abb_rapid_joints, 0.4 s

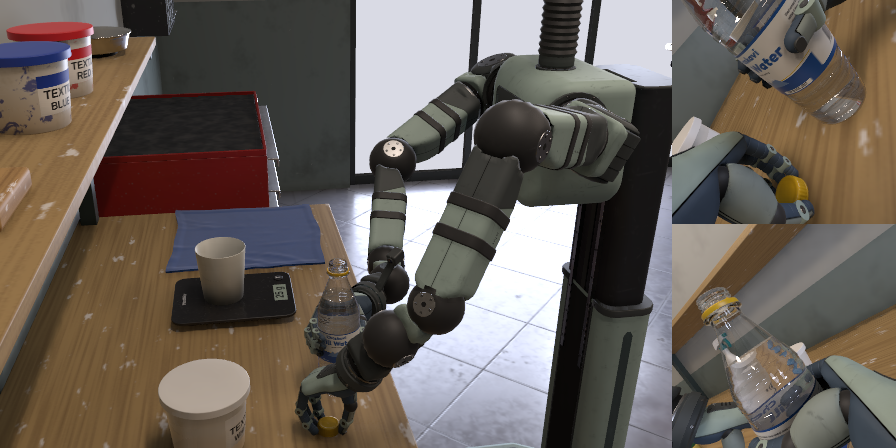R joints 68 -19 52 57 -37 34 -7, 486 317 98, 9 99 -6, 100 -8 5, 42, tips 11 9 104, 14 64 104, 2 63 106, -12 65 102. L joints 117 39 -14 82 -34 -17 -65, 511 397 12, 0 0 -100, -79 61 0, 23, tips 13 -20 104, 18 -53 105, 4 -57 105, -10 -50 102. Torso joints 790. Camera 617 1216 676, -13 -91 -40, -99 14 -1
T_ROB_R: MoveAbsJ [68.0,-18.5,52.1,57.4,-37.0,34.0,-6.9], vmax, fine, tool0;
T_ROB_R: g_MoveTo 41.7;
T_ROB_R: Set_thumb [11.1,9.3,104.2];
T_ROB_R: Set_index [14.2,64.3,104.0];
T_ROB_R: Set_middle [2.1,62.9,105.6];
T_ROB_R: Set_ring [-12.4,65.2,102.0];
T_ROB_L: MoveAbsJ [117.1,39.0,-13.7,82.5,-34.1,-16.8,-65.3], vmax, fine, tool0;
T_ROB_L: g_MoveTo 22.9;
T_ROB_L: Set_thumb [12.9,-19.5,104.2];
T_ROB_L: Set_index [18.2,-53.4,105.3];
T_ROB_L: Set_middle [3.8,-56.8,105.3];
T_ROB_L: Set_ring [-10.4,-49.9,102.3];
Set_torso [790.3];

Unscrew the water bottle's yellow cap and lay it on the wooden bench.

T_ROB_R: MoveAbsJ [67.6,-18.5,52.1,56.9,-36.5,33.7,-6.6], vmax, fine, tool0;
T_ROB_R: g_MoveTo 26.8;
T_ROB_R: Set_thumb [12.4,57.3,89.2];
T_ROB_R: Set_index [17.0,32.4,93.1];
T_ROB_R: Set_middle [3.0,47.0,100.4];
T_ROB_R: Set_ring [-11.3,56.1,100.0];
T_ROB_L: MoveAbsJ [116.9,39.0,-13.5,82.2,-34.0,-17.0,-65.1], vmax, fine, tool0;
T_ROB_L: g_MoveTo 21.4;
T_ROB_L: Set_thumb [13.8,-19.4,104.2];
T_ROB_L: Set_index [18.2,-54.4,105.3];
T_ROB_L: Set_middle [3.8,-57.8,105.3];
T_ROB_L: Set_ring [-10.4,-50.5,102.3];
